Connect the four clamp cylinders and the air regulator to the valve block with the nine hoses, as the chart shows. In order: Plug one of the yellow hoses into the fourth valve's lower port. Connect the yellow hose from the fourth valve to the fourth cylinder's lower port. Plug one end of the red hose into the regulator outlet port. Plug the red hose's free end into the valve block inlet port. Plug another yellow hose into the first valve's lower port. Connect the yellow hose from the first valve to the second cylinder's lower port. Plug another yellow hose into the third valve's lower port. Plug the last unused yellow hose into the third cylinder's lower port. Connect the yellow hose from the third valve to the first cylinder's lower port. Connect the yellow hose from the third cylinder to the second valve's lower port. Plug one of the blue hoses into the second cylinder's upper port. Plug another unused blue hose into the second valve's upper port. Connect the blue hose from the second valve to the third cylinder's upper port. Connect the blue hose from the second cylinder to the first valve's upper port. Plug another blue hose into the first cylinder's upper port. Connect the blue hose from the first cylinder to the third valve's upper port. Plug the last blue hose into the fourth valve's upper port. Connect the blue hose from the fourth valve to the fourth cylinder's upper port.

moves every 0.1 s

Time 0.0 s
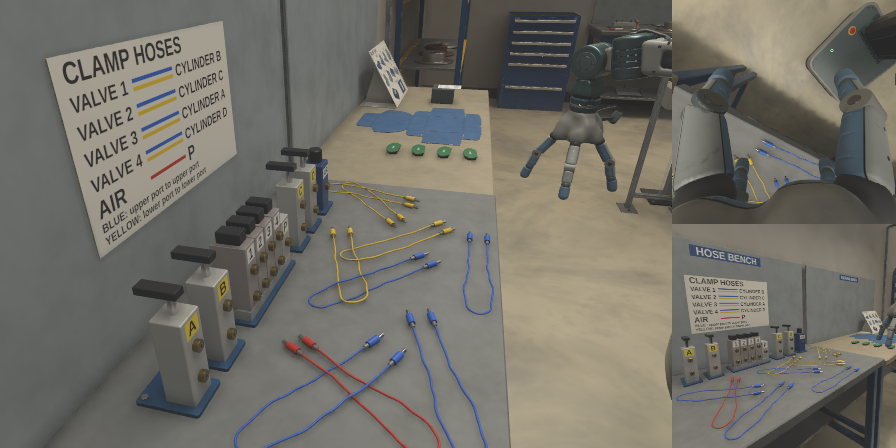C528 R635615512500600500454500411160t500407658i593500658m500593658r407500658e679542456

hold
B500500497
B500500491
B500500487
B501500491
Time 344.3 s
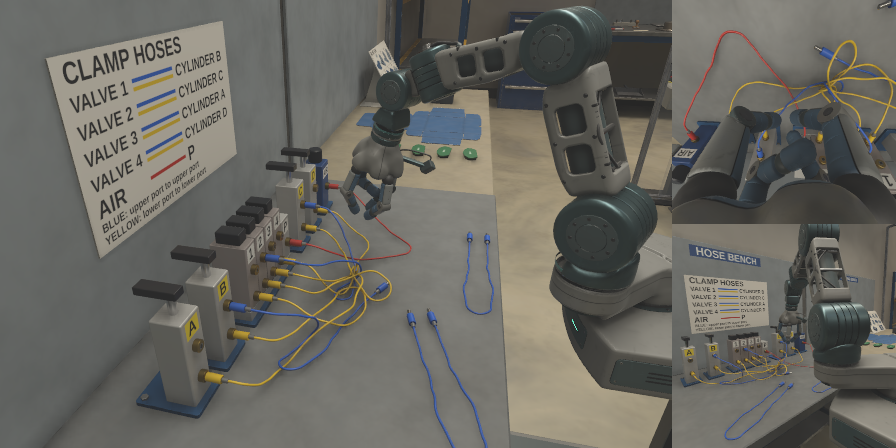C528 R515617482478596515418490444017t500482658i524500657m500518657r523500599e580530426

R509502487507462487500
R508502488506461488500
R508502488505461488500
R509502488504461488500
R508503488503461488500e497502495
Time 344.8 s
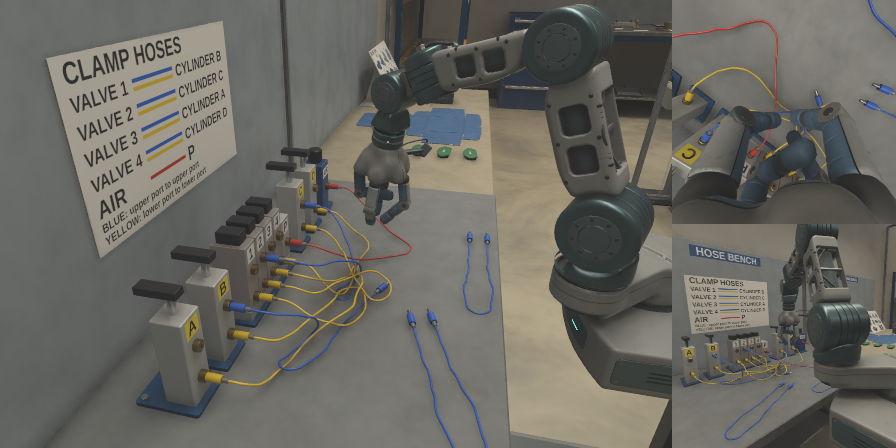C528 R520618475489599512474509404017t500482658i524500657m500518657r523500599e579529424

R508503489502461489500e497503495
R509504488501460489500
R509504488500460489500
R508505489499460489500
R508506489498462490500
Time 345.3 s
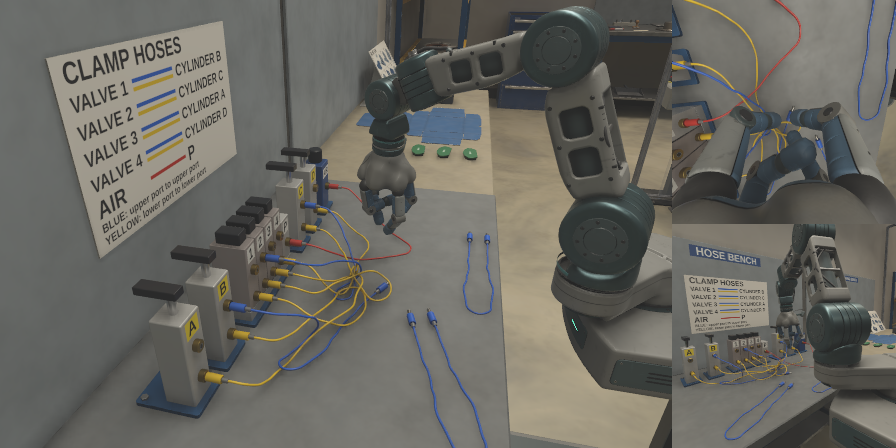C528 R525621469501600509547508412017t500482658i524500657m500518657r523500599e578529422

R506508491498471493500
R503509494499481495500e497496506
R502509496499486497500e500491516
R502510497499488497500e504491522
R504511497498488497500e504494524
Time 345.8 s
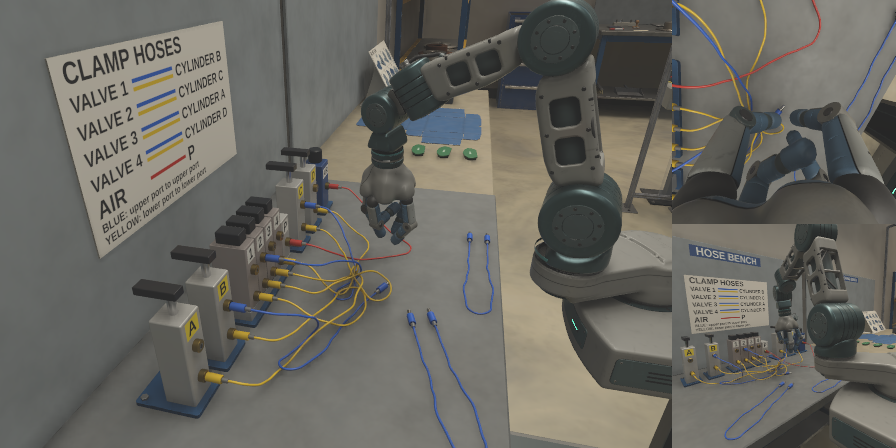C528 R527626466506599509573501432017t500482658i524500657m500518657r523500599e577527427

R503521497499492498500e498499521
R501531499e489503516
R500530500
R500521499
R501511499
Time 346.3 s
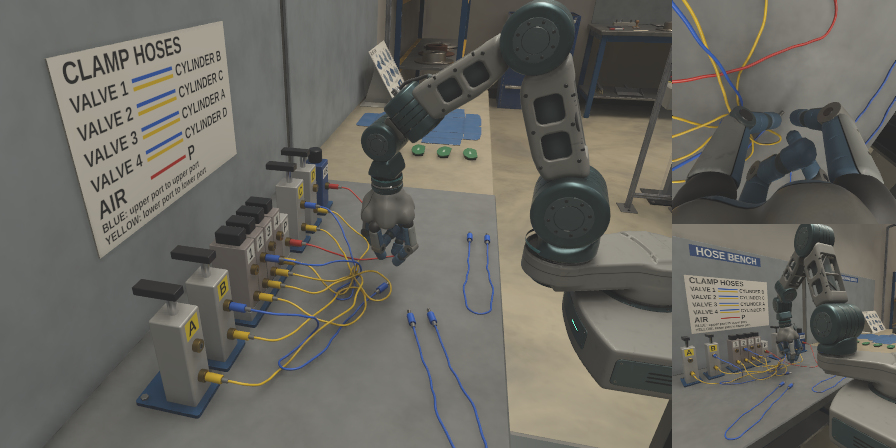C528 R528638465508599508576499435017t500482658i524500657m500518657r523500599e573528435

hold
hold
hold
Ri507500500
hold
Ri508500500
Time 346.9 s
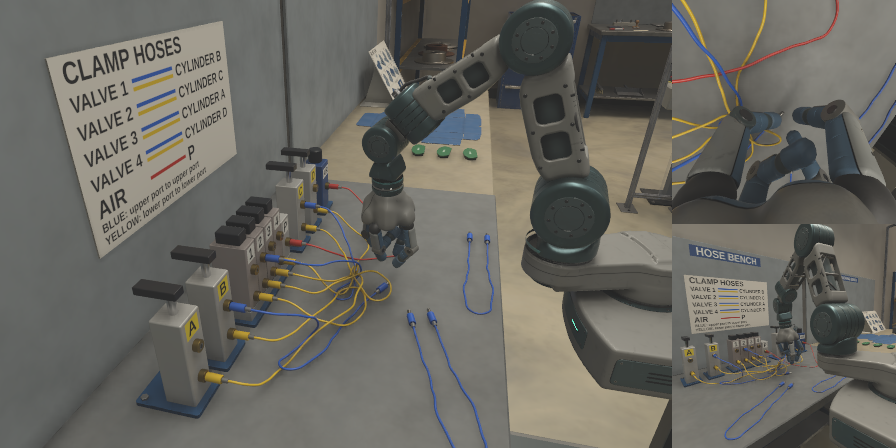C528 R528639465507599508576500435017t500482658i530500657m500518657r523500599e573528435

Ri509500500
Ri510500500
Ri508500501
hold
hold
Ri501500500
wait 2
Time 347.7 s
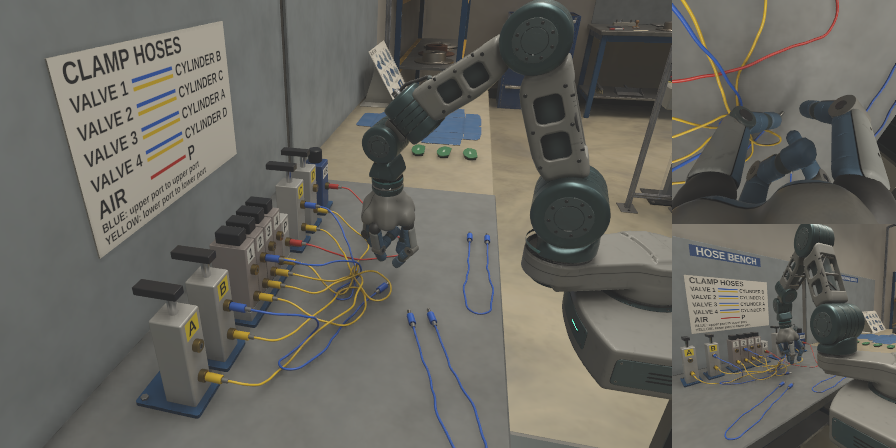C528 R528638465507599508576500435017t500482658i541500658m500518657r523500599e573528435

R498505498
R496510496
R494515494
R494517493499499500500
R495518493
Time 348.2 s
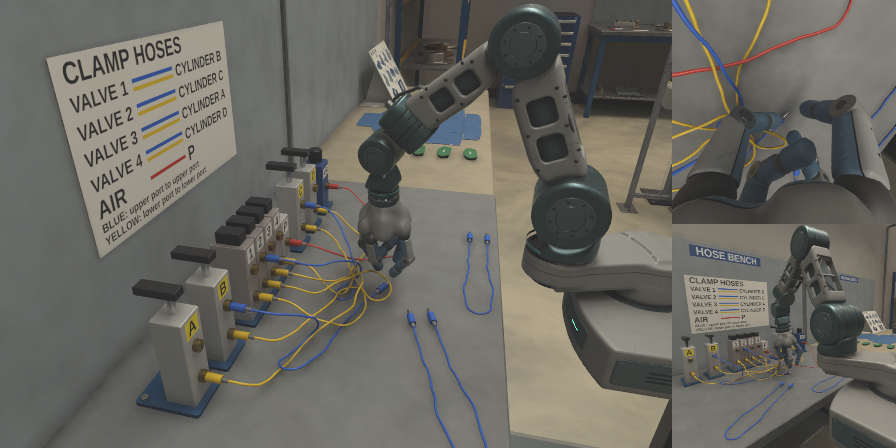C528 R526644463507599508577499436017t500482658i541500658m500518657r523500599e568530436

R495517495
R497513497
R499509499
R500506500
R500504500
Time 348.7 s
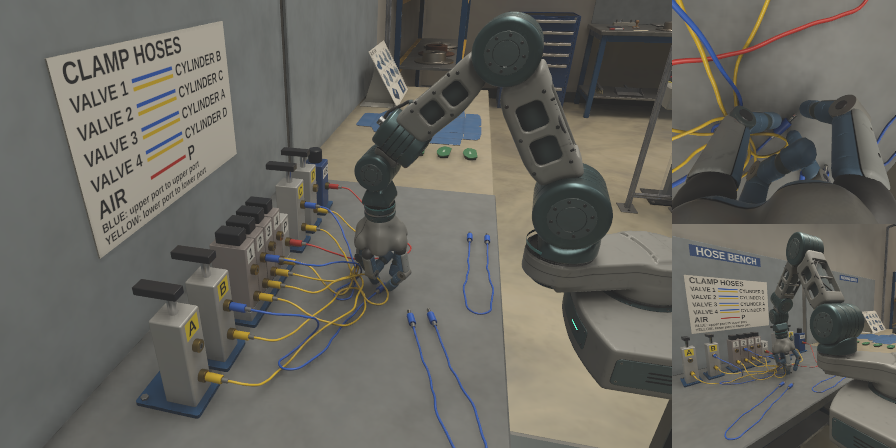C528 R524651462507599507577499436017t500482658i541500658m500518657r523500599e564532437

hold
hold
hold
Rt500503501m500498500
hold
Rm500498500
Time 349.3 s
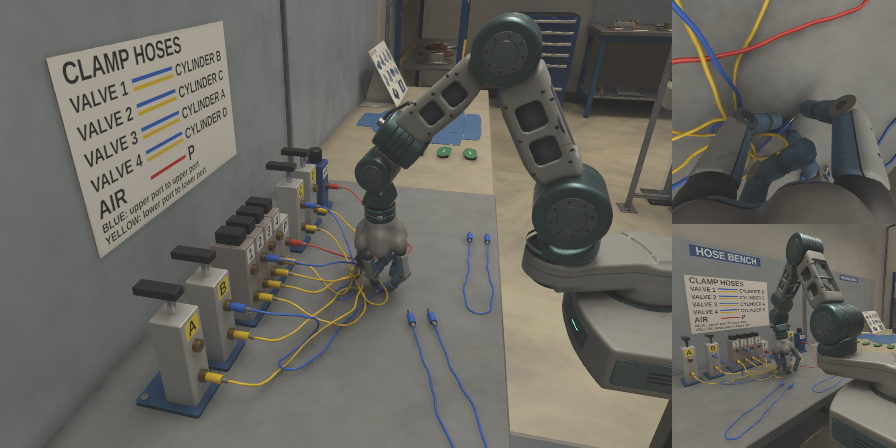C528 R524651462507599507577499436014t500484658i541500658m500517657r523500599e563532437

Rt500504499m500498500
Rt500504499m500498500
Rm500498500
Rm500498500
Rm500498500
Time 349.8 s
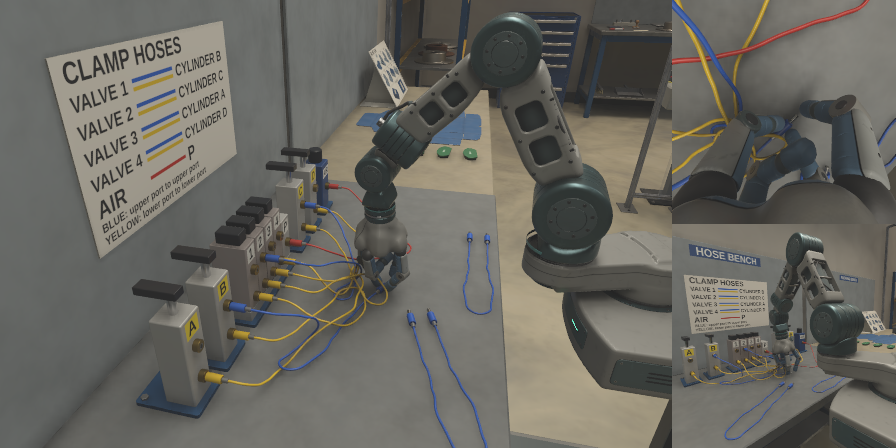C528 R524651462507599507577499436007t500488658i541500658m500515657r523500599e563532437

Rm500498500
Rm500498500
Rm500498500
Rm500498500
Rm500498500
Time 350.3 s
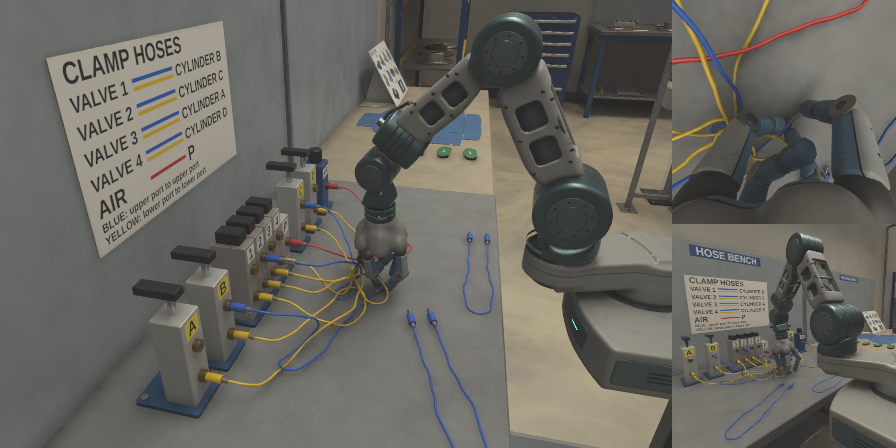C528 R524651462507599507577499436006t500488658i541500658m500513658r523500599e563532437

R501500502500502500500t500501499m500497500
R504501504500505500500t500502499m500497499
R510501508500511500500m500496498
R517500512500519500500m500497498
R521500511500526500500m500498499
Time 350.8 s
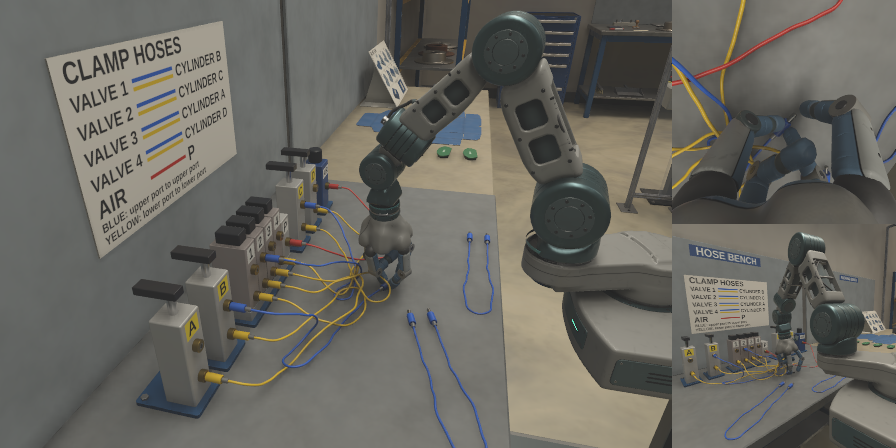C528 R528651465508599506565499424004t500488657i541500658m500512658r523500599e565532439

R521500506500528500500
R521501500500529500500m500499499
R520500496500529500500
R521500493500528500500
R521500490500528499500
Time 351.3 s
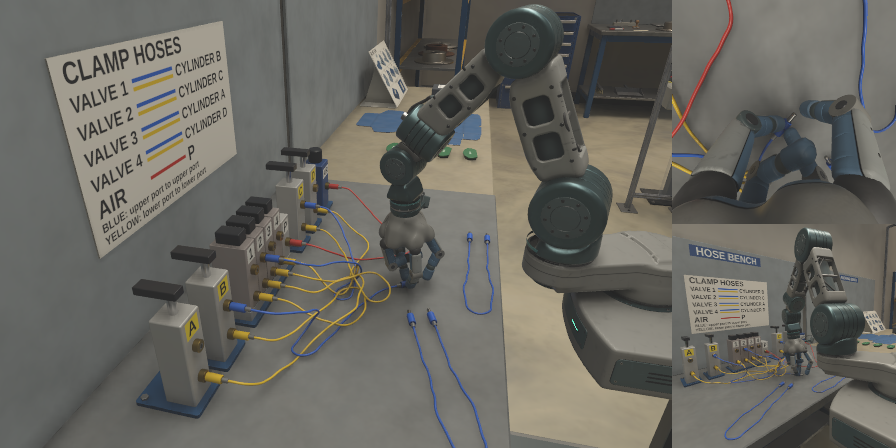C528 R539651464509600502519500402005t500489657i541500658m500513658r523500599e571530439

R523500488500527499500t500499501
R524500486500525499500m500498499
R525501484500522499500m500497499e513496485
R524501483500520499500t500499500e512498481
R521500484500516499500t500500499m500498500e511498483
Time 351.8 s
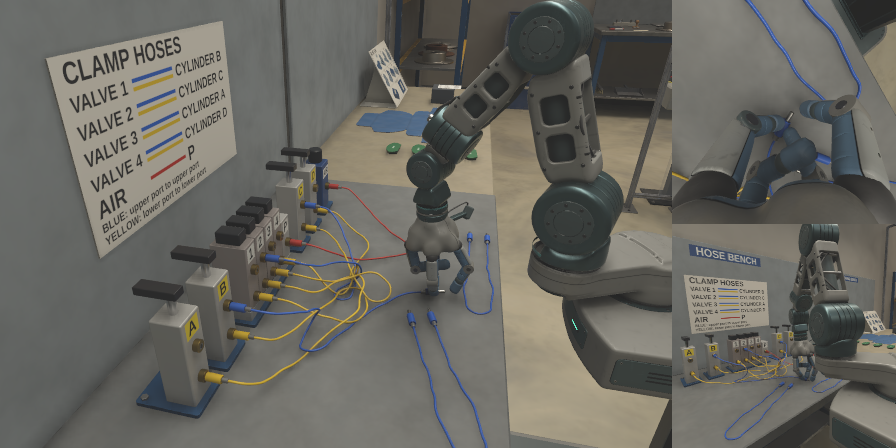C528 R552651457510599497475500403005t500487658i541500658m500511657r523500599e578527432

R515500489500511500500e509499488
R509500495500506500500e505500493
hold
R501501499
hold
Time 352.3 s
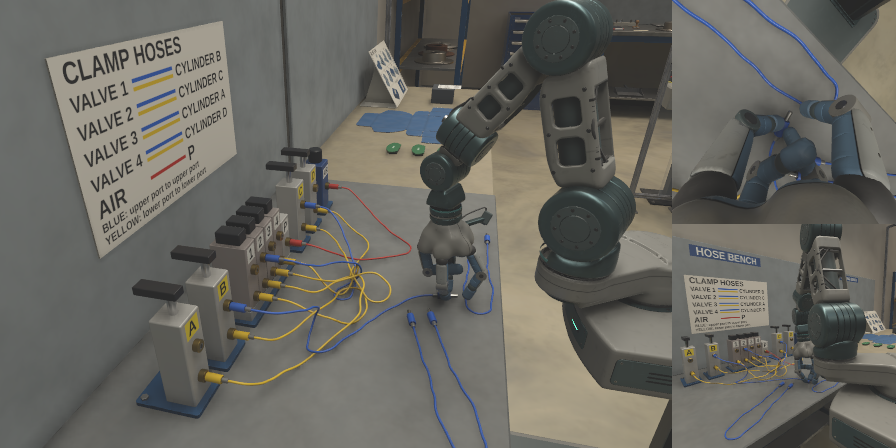C528 R556651454510599496464500407004t500487657i541500658m500511658r523500599e580527428

hold
Rt500497500m500502500
hold
Rt500497500
Rt500497500m500502500
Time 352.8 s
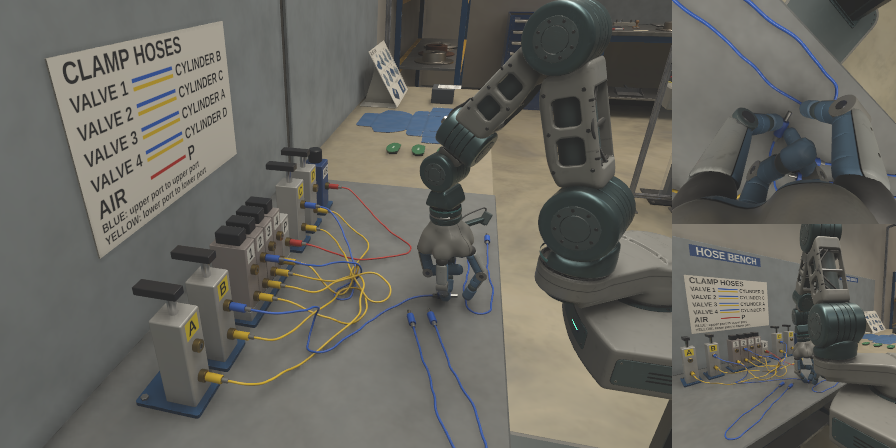C528 R556651453510599496464500407009t500485657i541500658m500512658r523500599e580527428

Rt500497500m500502500
Rt500499500m500502500
Rm500502500
Rt500501500m500502500
Rm500503500
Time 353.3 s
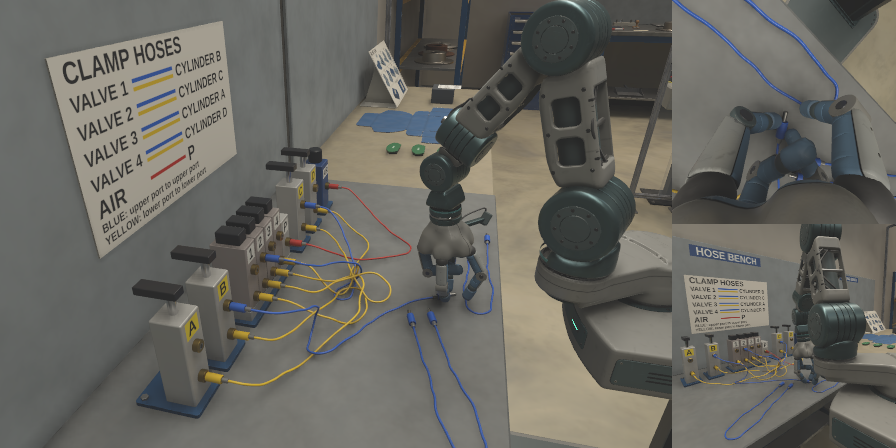C528 R556651453510599496465500406013t500483657i541500658m500515658r523500599e580527428

hold
hold
hold
Rt500499500
R500498500
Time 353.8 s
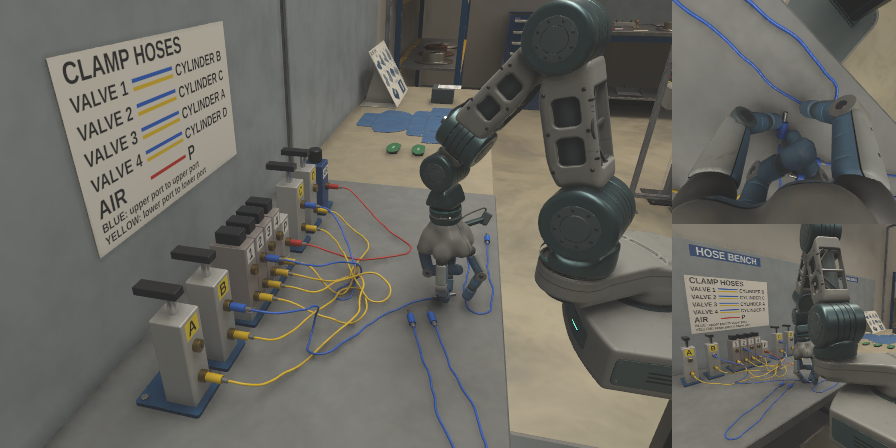C528 R556651453510599496465500406015t500483657i541500658m500517658r523500599e580527428

R499488500500498500500
R498478500500494500500e513497481
R494479499500481501500e510499480
R490488497499469501500e504500487
R488495498500467500500e499500495
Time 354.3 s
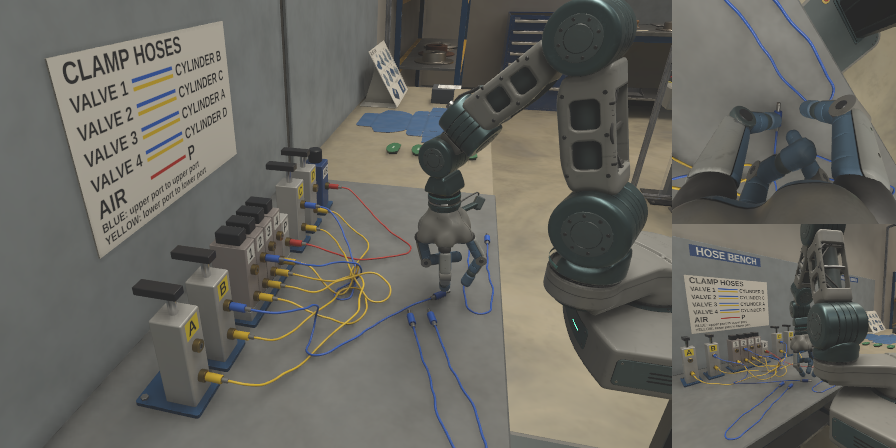C528 R554643453509600498489499401016t500482657i541500658m500517658r523500599e584526421

R491499498500473500500e498500498
R494500498500481501500
R496500499500487501500
R497500500500493500500
R499500500
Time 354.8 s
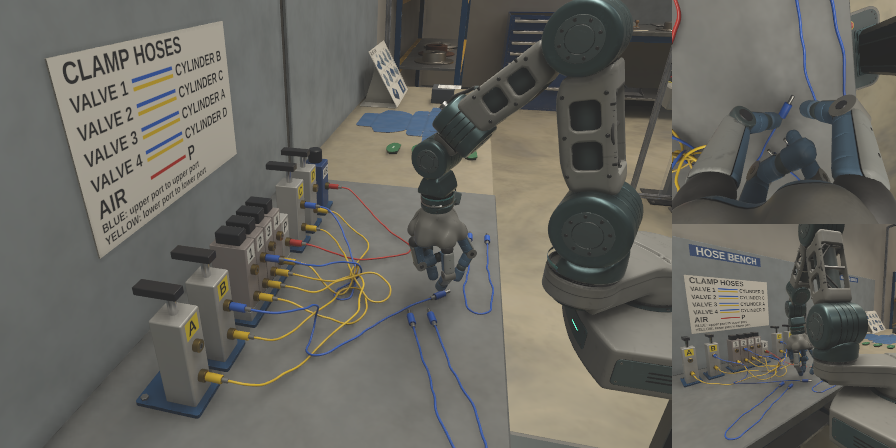C528 R550643452509600502522499403016t500482657i541500658m500517658r523500599e584526421

hold
hold
R499505500500491500500
R498510500500482501500
R497515499500480501500
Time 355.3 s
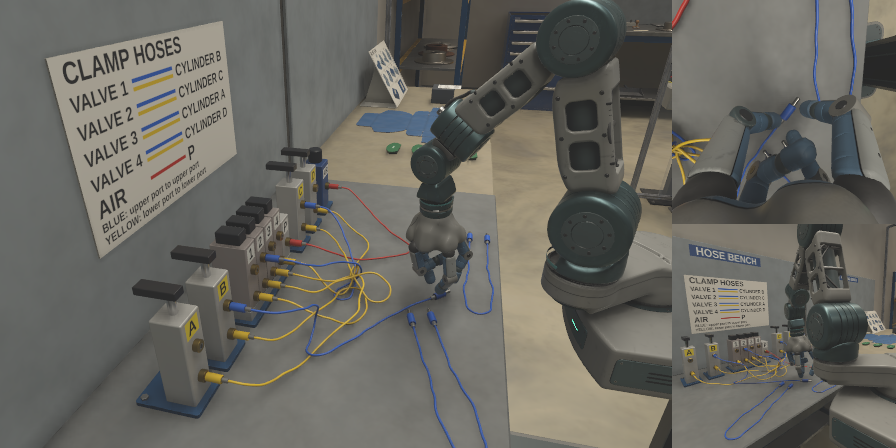C528 R550646452508600503538500408016t500482657i541500658m500517658r523500599e582526422

R498517499501482500500
R499514499501489500500
R500510500
R500506500
R500504500500500500500
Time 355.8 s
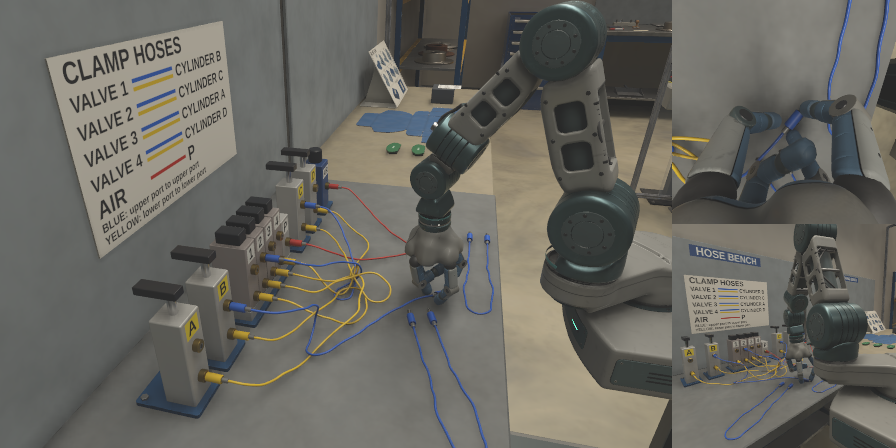C528 R549652452508600505550500413016t500482657i541500657m500517658r523500599e578528425

hold
Ri499500500
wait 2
Rt500506501m500494500
Ri499500501
Rt500505500m500493499
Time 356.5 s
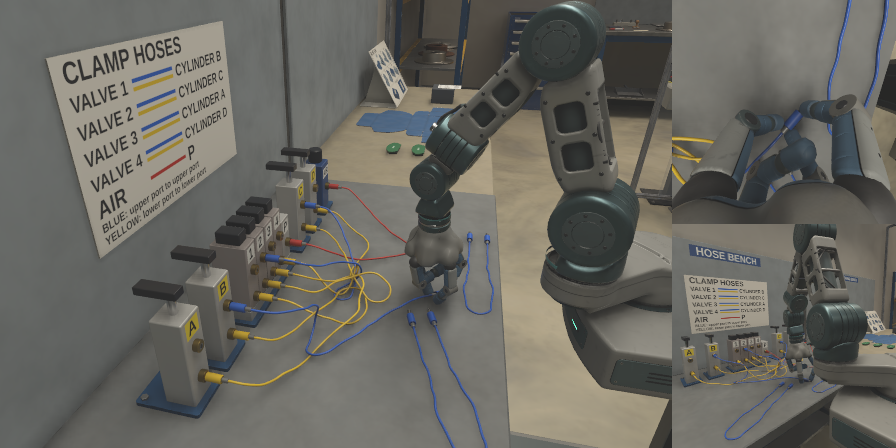C528 R549652452508600505550500413007t500487658i541500658m500514658r523500599e578528425

Rm500492498
Rt500502499m500491497
Rt500503498m500490496
Rt500504497m500488494
Rt500506496i499500499m500487492
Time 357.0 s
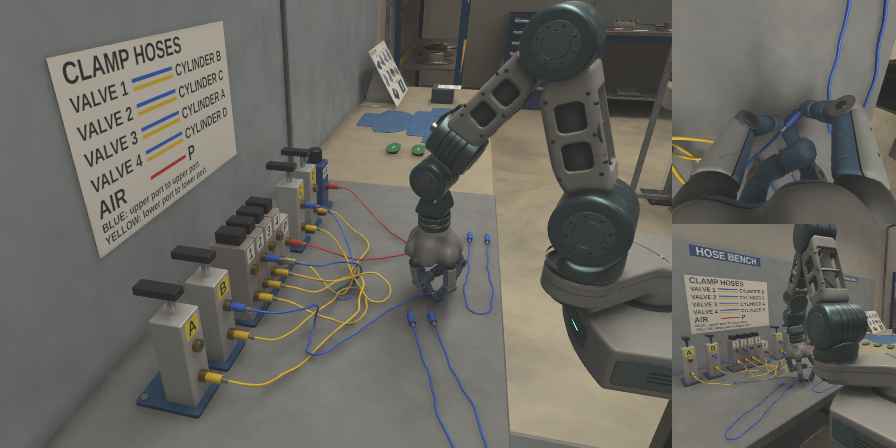C528 R549652452508600505550500413004t500487658i541500658m500510658r523500599e578528425

Rt500507496m500487493
hold
hold
R500500500t500502500m500497498
R500499500t500504500i499500501m500496497
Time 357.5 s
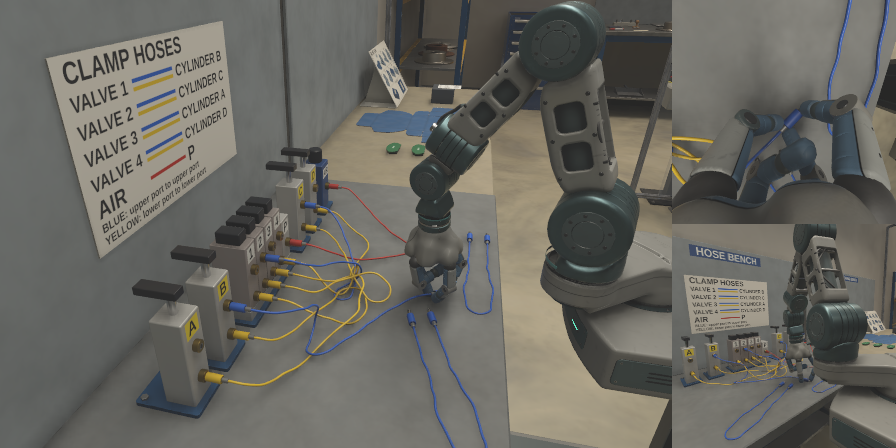C528 R549652452508600505550500413004t500486658i541500657m500510658r523500599e578528425

R500496500t500505500m500494496
R500492500t500507499m500492495
R500480500t500508497m500489494
R500470500t500508495m500487493
R500471500
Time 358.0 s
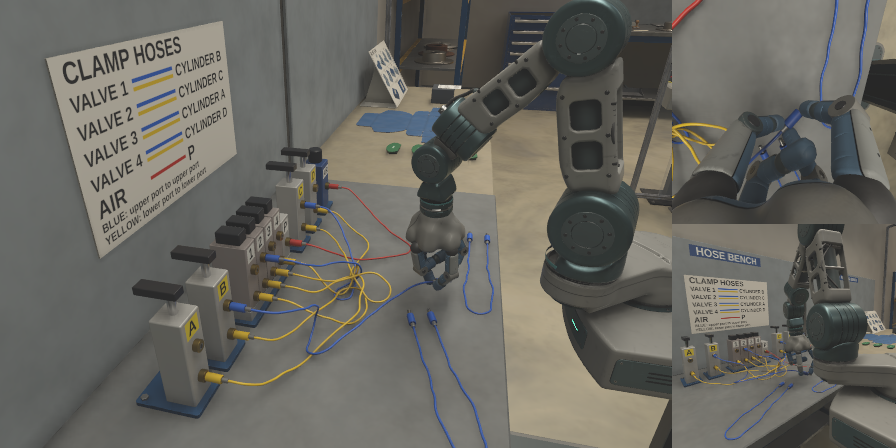C528 R549642452507600505550501413003t500488659i541500658m500510657r523500599e584526421

R500479500
R500489501
hold
hold
hold
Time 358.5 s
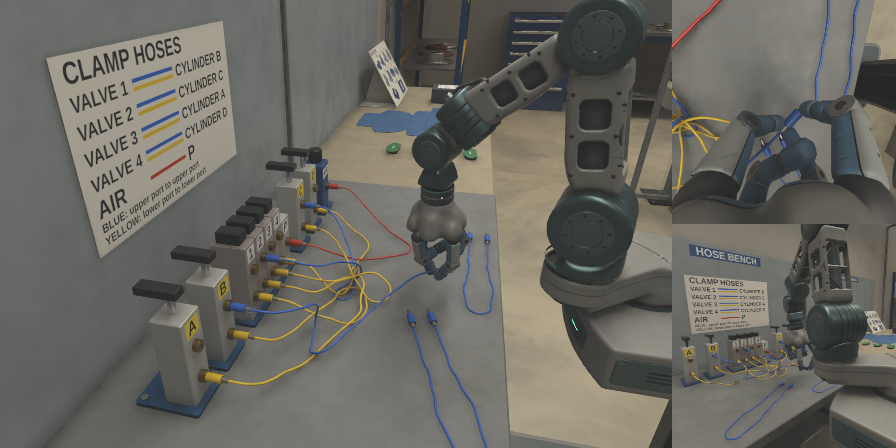C528 R549638452508600505550500413003t500488658i541500658m500510657r523500599e588525418

Rt500501498i493500501m500496498
Rm500494498
Rt500503497i493500501m500492497
Rt500506497i492500501m500490496
Rt500508496i491500499m500489494
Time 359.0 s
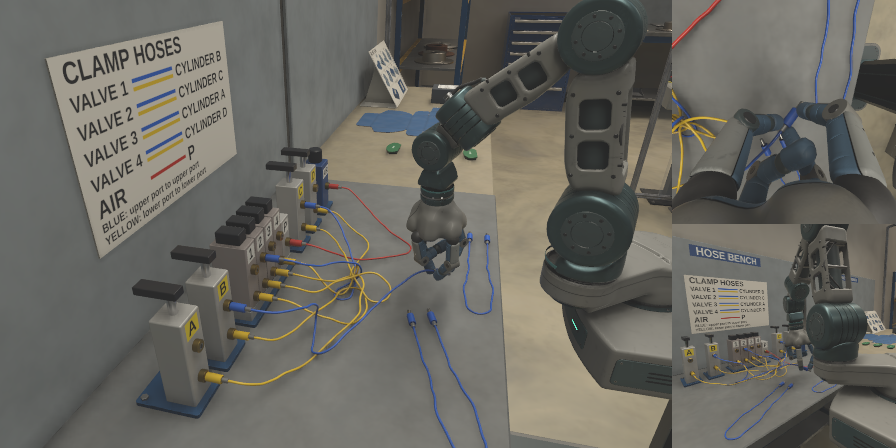C528 R549638452508600505550500413003t500486658i535500660m500509657r523500599e587525418

Rt500510496m500488493
hold
hold
hold
R498493493501508502500
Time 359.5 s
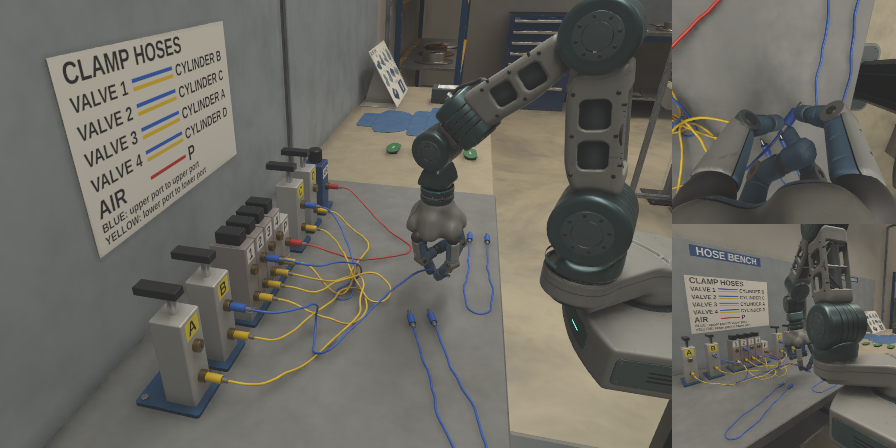C528 R549638452508600505549500413003t500487658i531500659m500509657r523500599e587525418

R497484486501517505500
R496475478502527508500
R495469474502534509500
R494467470501538510500
R494467470499539510500
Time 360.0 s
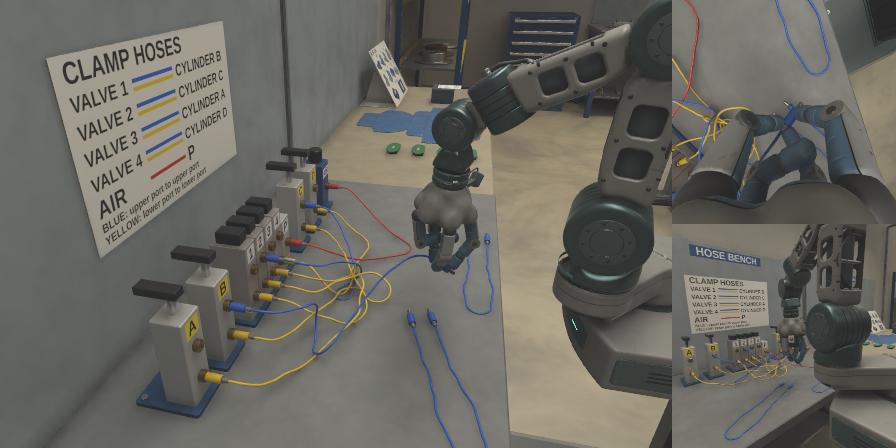C528 R546624439495600507494507400003t500487658i531500659m500509657r523500599e603524405

R493469470498539511500
R491471470497539511500
R489474469496539511500e523501482
R486478469495539511500
R483483469493538512500
